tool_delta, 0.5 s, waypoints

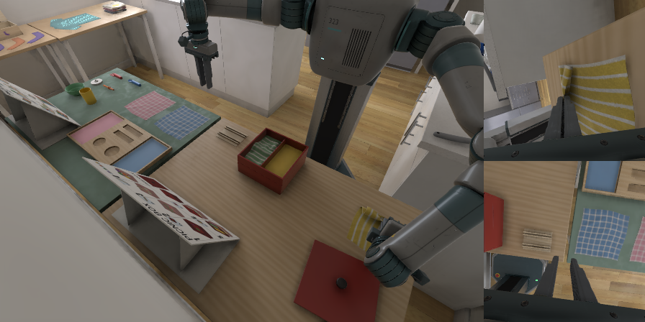R -158 492 866, 0 100 0, -79 0 61, 25. L 443 695 340, 51 55 66, -34 83 -43, 2. Base. Camera 722, -2 75 67, 100 3 0

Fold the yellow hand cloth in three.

R500500500 L500500501500500500503 B500500500
